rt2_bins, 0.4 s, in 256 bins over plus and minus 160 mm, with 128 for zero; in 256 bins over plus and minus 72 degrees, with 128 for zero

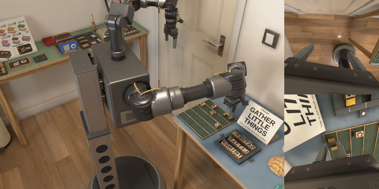R 619 -170 57, 0 0 -100, -98 -19 0, 31. L 524 426 225, 0 0 -100, 0 -100 0, 110. Base. Camera -189 -1001 1070, 25 73 -63, 93 -36 -4

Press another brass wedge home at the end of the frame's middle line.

0 128 128 108 128 128 128 183 128 128 128 128 128 128 0 128 128 128
